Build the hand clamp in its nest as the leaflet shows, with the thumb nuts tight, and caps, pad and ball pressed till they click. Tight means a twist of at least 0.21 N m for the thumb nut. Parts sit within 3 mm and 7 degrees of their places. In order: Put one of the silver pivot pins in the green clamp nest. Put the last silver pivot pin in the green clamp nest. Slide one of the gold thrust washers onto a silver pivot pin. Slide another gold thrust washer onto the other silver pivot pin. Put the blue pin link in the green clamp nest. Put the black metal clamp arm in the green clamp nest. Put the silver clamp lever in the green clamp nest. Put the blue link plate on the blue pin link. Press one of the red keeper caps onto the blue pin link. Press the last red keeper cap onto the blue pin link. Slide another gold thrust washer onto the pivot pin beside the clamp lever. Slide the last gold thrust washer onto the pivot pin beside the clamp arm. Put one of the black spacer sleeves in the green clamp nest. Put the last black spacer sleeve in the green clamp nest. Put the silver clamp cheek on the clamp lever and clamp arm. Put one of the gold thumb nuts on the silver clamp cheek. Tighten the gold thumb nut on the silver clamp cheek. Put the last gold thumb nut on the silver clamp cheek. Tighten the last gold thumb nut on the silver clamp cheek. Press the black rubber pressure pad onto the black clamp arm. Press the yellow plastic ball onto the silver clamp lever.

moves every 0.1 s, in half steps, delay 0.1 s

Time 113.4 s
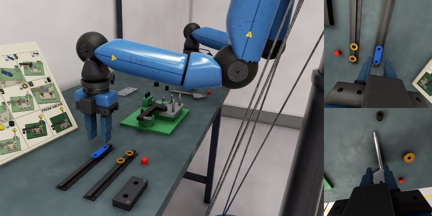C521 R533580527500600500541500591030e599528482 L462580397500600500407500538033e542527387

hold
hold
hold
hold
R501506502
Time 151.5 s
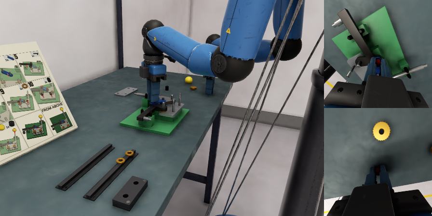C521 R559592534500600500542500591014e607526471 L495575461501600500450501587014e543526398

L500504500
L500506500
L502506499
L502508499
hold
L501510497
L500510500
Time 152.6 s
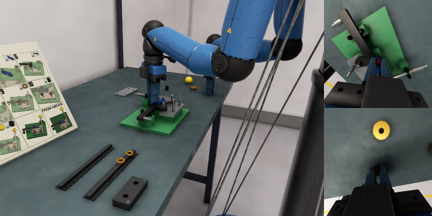C521 R559592534500600500542500591014e607526471 L495576460500600500450500587014e543526398

L500518500
hold
L500520500
L500522500
L498502501
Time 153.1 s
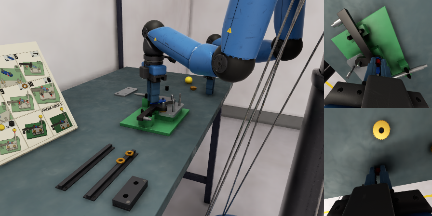C521 R559592534500600500542500591014e607526471 L495576460500600500450500587014e543526398

hold
R498500501 L498502501500500500500
hold
hold
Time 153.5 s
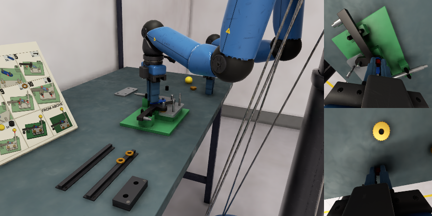C521 R559592534500600500542500591014e607526471 L495576461501600500450501587014e543526398

hold
hold
L501500502
hold
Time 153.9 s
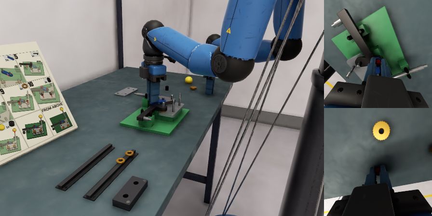C521 R559592534500600500542500591014e607526471 L495576461500600500450500587014e543526398

hold
L500498500
hold
L500496500
L502496499
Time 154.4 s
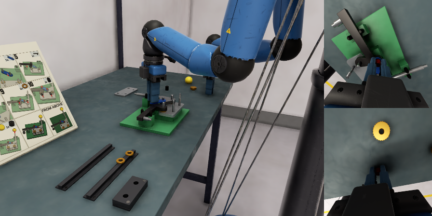C521 R559592534500600500542500591014e607526471 L495576461500600500450500587014e543526397

L500500500
hold
hold
hold
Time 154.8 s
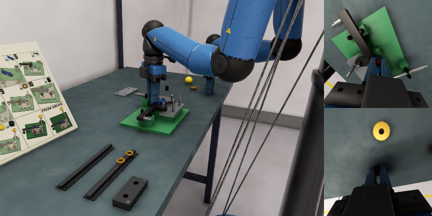C521 R559592534500600500542500591014e607526471 L495576460500600500450500587014e543526397

hold
hold
L500500500500500500516
hold
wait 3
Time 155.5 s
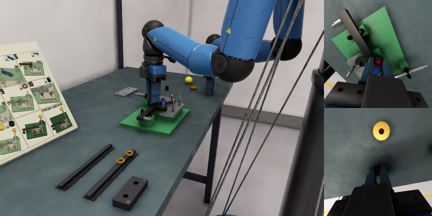C521 R559592534500600500542500591014e607526471 L495576461500600500450500587029e543526397

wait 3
L500494500500500500505
L500488500
L500480500
L501472497
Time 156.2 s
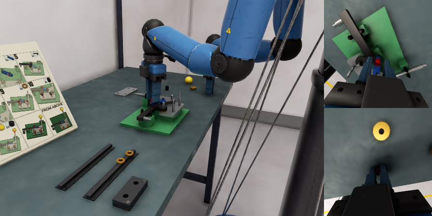C521 R559592534500600500542500591014e607526471 L495574461500600500450500587035e543526398

R500496500 L498464489500498500500
R500490500 L495464477500496500500
R501482502 L489478454500490500500
R503474501 L486492435500486500500
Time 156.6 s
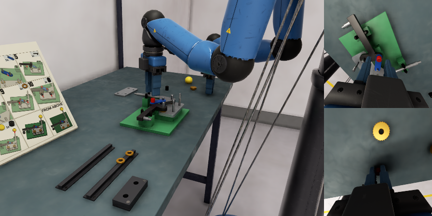C521 R559591534500600500542500591014e607526471 L495567458500600500449500586035e543526397

R499466498 L485500426500484500500
R494460494 L487504422500482500500
R485456484 L486504421497482499500
R474460471 L485502419497482499500
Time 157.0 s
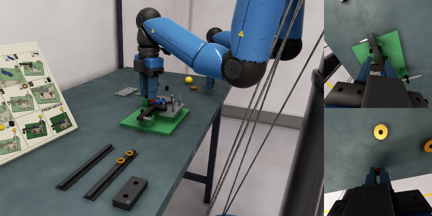C521 R559584534500600500542500591014e608526470 L492567442500600501438500579035e548527389

R464468459 L485504422498482501500
R456478450 L483506423500482500500
R449482445 L483506423500482500500
R446484442 L481506424498482501500
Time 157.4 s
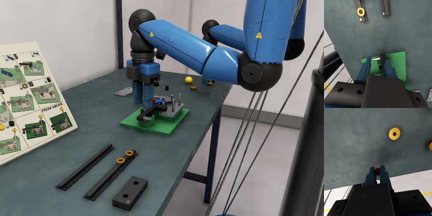C521 R551576525500600501542499591014e610526472 L488567425501600501428500570035e554528384

R448486443 L480506425498482501500
R453486442 L482508426498482501500
R453486442 L484512424498482501500
R448488443 L484518424498482501500
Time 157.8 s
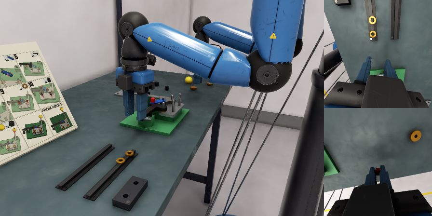C521 R540573512500600501542499591014e611526477 L484569408501600501419500559035e559527384

R445488445 L482532433498484501500
R444488448 L480544444498484501500
R446488447 L480544455498484501500
R446488447 L485538462500488500500
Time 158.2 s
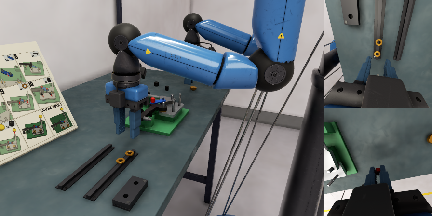C521 R529570500500600501542499591014e605527482 L481576393500600500412500548035e560527385

R449486447 L489532472500494500500
R451484446 L492526481
R454492444 L495516489
R457500442 L497510492
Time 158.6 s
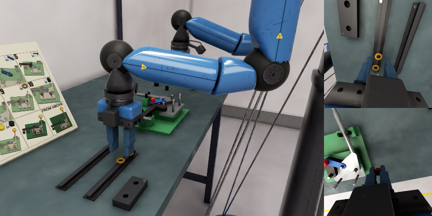C521 R517567488500600501542499591014e595528484 L478583387501600501409500542035e558527386

R461506444
R466510448
R474512453
R478512459
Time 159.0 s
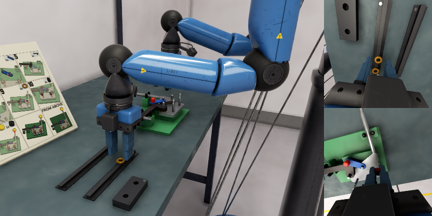C521 R509569476500600501542499591014e586527483 L478585386500600500410500543035e558527386

R484510468
R488506474
R494504483
R496502491
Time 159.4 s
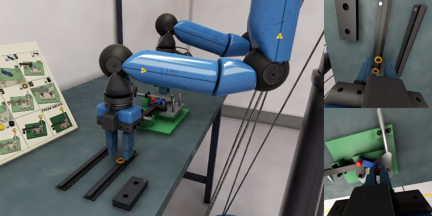C521 R505571468500600500542500591014e582526481 L478585386500600500410500543035e558527386

R498500497
hold
R500500500
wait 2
R500502500
R499506498
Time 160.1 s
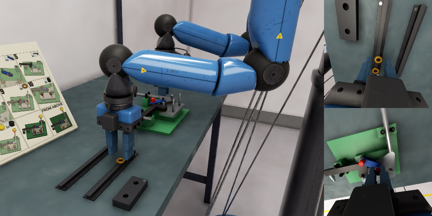C521 R504571467500600500542500591014e582526481 L478585386500600500410500543035e558527386

R499508498
R500506500
R500504500
R500504500
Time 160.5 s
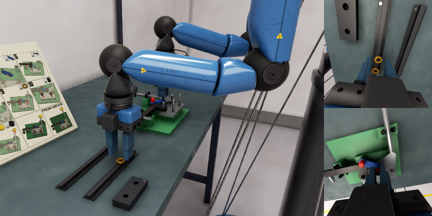C521 R504573467500600500542500591014e582526481 L478585386500600500410500543035e558527386

R500504500
R500506500
R500506500
R500504500
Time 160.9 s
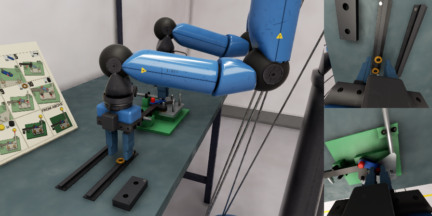C521 R504574467500600500542500591014e582526481 L478585386500600500410500543035e558527386

R500504500
R500504500
R500504500
R500504500
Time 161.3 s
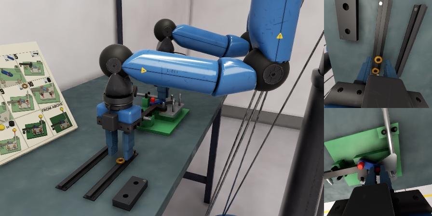C521 R504575467500600500542500591014e582526481 L478585386500600500410500543035e558527386

R499504498
hold
R499504498
R499506498
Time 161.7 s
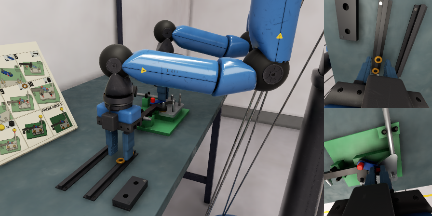C521 R504576467500600500542500591014e582526481 L478585386500600500410500543035e558527386

R500506500
R500510500
R500512500
R500512500
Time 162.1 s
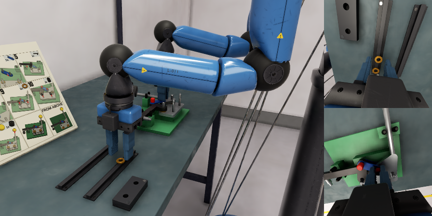C521 R504576467500600500542500591014e582526481 L478584386500600500410500543035e558527386

R500514500
hold
R501516502
R501518502
R501520502
R501524502
R501526502
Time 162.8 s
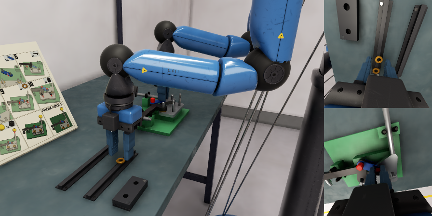C521 R504576467499600500542500591014e582526481 L478584385500600500410500543035e558527386

R498500501
hold
R498502501
hold
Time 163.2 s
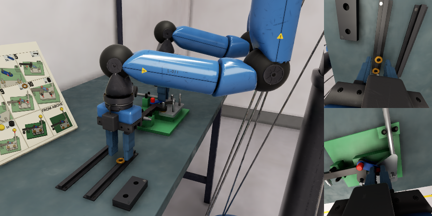C521 R504576467500600500542500591014e582526481 L478585386500600500410500543035e558528386

hold
hold
R503500501
R503498501
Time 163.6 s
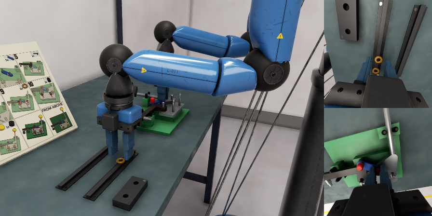C521 R504576467499600500542500591014e582526481 L478584386500600500410500543035e558527386

hold
R502496499
R502494499
R500494500
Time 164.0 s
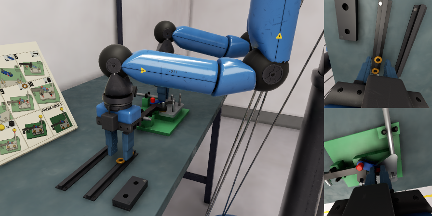C521 R504576467500600500542500591014e583526481 L478585386500600500410500543035e558527386

R500500500
hold
hold
hold
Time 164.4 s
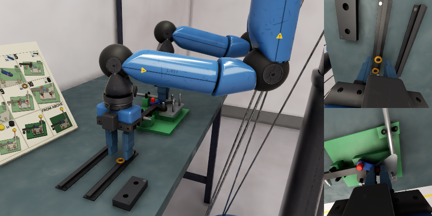C521 R504576467500600500542500591014e583526481 L478584386500600500410500543035e558527386

hold
hold
R502498499500500500516
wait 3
R500500500
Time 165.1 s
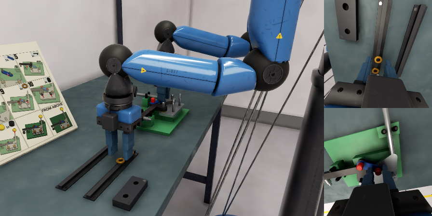C521 R504576467500600500542500591030e583526481 L478585386500600500410500543035e558527386

hold
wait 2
R500494500
R500488500
R500480500
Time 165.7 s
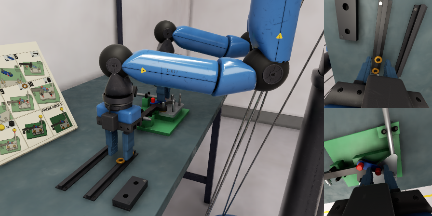C521 R504576467500600500542500591030e582526481 L478585386500600500410500543035e558527386

R501472502500502500500
R505466511
R513466523499504498500
R522476541
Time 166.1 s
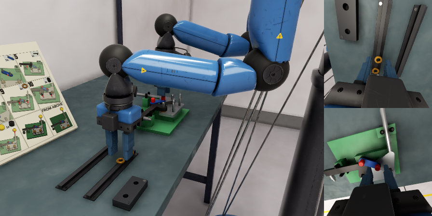C521 R505570468499600500543500590030e582526481 L478585386500600500410500543035e558527386

R531490559500504500500
R538502573
R541508581500504500500
R545506583502506499500
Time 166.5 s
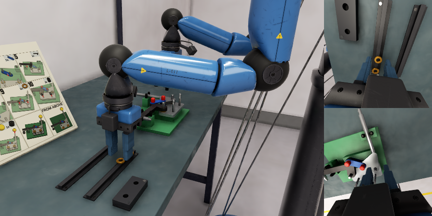C521 R511567480500600499546501589030e589527483 L478585386500600500410500543035e558527386

R549500585502506499500
R551498589
R552498590502504499500
R552500588503506501500
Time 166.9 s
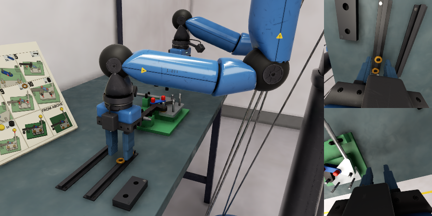C521 R521567499500600499549501587030e597528484 L478585386500600500410500543035e558527386

R554502586503506501500
R553504585502506499500
R551502586
R550502587502504499500
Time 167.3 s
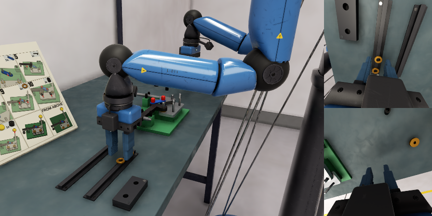C521 R532568516500600499552501585030e602527481 L478585386500600500410500543035e558527386

R547502586502506499500
R545502588502506499500
R545502588502506499500
R548502588
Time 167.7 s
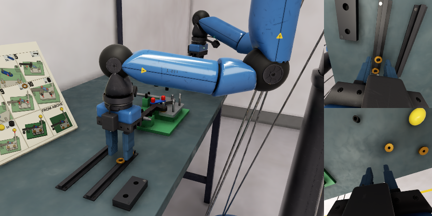C521 R543568537500600499556501583030e599528482 L478585386500600500410500543035e558527386

R548502588502504499500
R546504589502506499500
R546506589502506499500
R547512586502504499500
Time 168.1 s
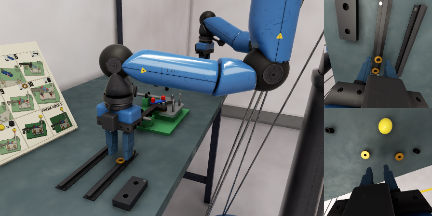C521 R554569556499600499559501581030e594527489 L478585386500600500410500543035e558527386

R546518582502504499500
R545526569502506499500 L500504500
R543534555 L500508500
R537536543502502499500 L498512501
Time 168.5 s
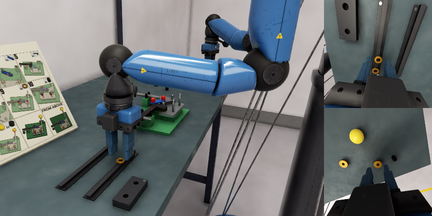C521 R564573573499600499562501578030e592526499 L478585386500600500410500543035e558527386

R528532532502504499500 L498514501
R521524525 L500518500
R516518518 L500518500
R510512512 L500514500
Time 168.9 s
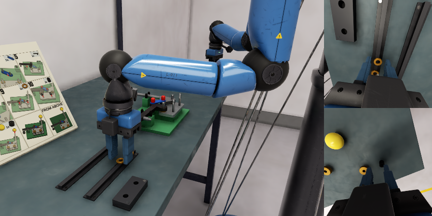C521 R571580581500600499564501577030e592525504 L478588386500600500410500543035e558527386

R505506508 L501510502
R503502505
hold
hold
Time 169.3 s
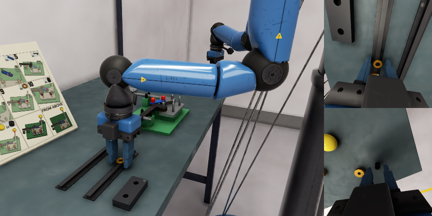C521 R572582583500600500564500577030e592525505 L478591386500600500410500543035e557527386

L500500500500500500497
L500500500500500500497
hold
L500498500500500500497
L502498499500500500497
hold
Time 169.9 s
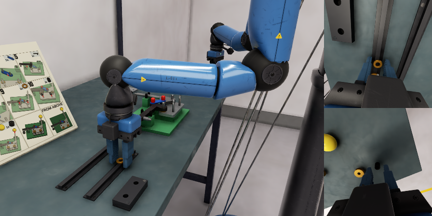C521 R572582583500600500564500577030e592525505 L478590386500600500410500543029e558527386

L500500500500500500497
hold
L500500500500500500497
hold
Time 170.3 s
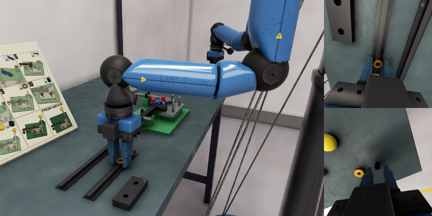C521 R572582583500600500564500577030e592525505 L478590386500600500410500543023e558527386

L500500500500500500497
hold
L500500500500500500497
hold
L500500500500500500497
L500500500500500500497
L500500500500500500497
L500500500500500500497
L500500500500500500497
L500498500500500500497
L500494500500500500497
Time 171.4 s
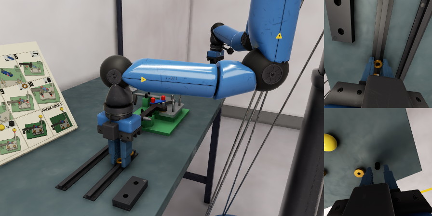C521 R572582583500600500564500577030e592525505 L478591386500600500410500543021e558527386

L500488500500500500497
L500476500500500500497
L500464500500502500497
L503452508500512500497
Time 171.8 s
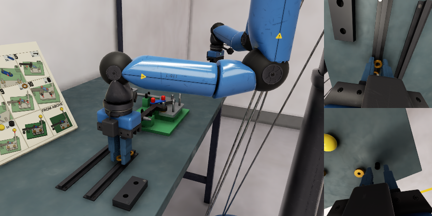C521 R572582583500600500564500577030e592525505 L478588386500600500410500543021e558527386

L509446521500520500497
L518452543500528500500
L527462563500532500500
L528470575502534499500
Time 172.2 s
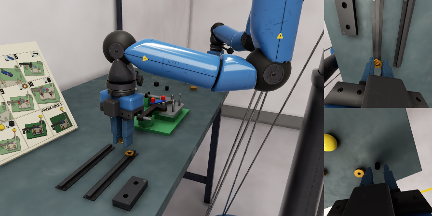C521 R572582583500600500564500577030e592525505 L480577391500600500416500555021e559527385

L526476581502534499500
L529480584502534499500
L534482585502536499500
L535484587502536499500
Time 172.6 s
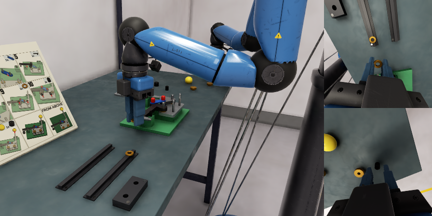C521 R572582583500600500564500577030e592525505 L486571409500600500434500575021e560527383

L533484591502534499500
L532484589502534499500
L533484584502536499500
L533486584500536500500
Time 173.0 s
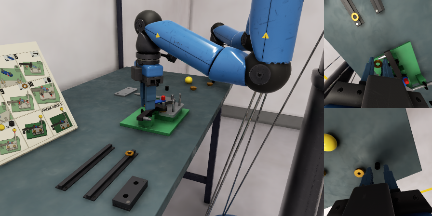C521 R572582583500600500564500577030e592525505 L492568426500600500453500588021e556527383

L535488590500536500500
L539494592502534499500
L541498592502534499500
L540500591502534499500
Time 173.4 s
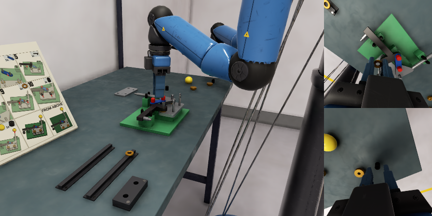C521 R572582583500600500564500577030e592525505 L501565447500600499482501598021e551528388

L536504584502532499500
L533512572502526499500
L529520560502518499500
L523524542
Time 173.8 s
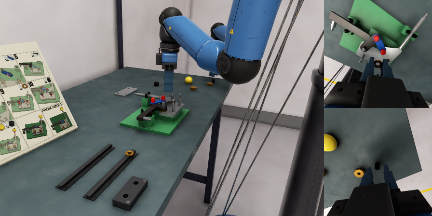C521 R572582583500600500564500577030e592525505 L509566465500600500505500600021e546527397

L513524527
L508520516
L505514508500500500497
L502506503
